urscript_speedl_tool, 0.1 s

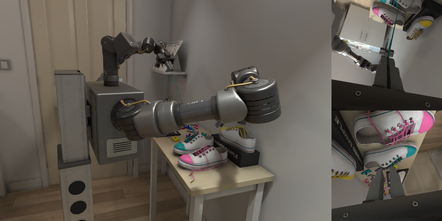R 261 293 924, -27 81 52, -89 0 -45, 12. L 35 69 1286, 36 59 -72, 89 1 45, 2. Base. Camera 507, 1 25 97, 100 -4 0

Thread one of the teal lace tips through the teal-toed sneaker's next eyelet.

speedl(in_tool([0.000, 0.000, 0.000, 0.00, 0.00, 0.00]), a=5) # right
rq_move(226) # right
speedl(in_tool([0.000, 0.000, 0.000, 0.00, 0.00, 0.00]), a=5) # left
rq_move(255) # left
set_base([0.000, 0.000, 0.00])
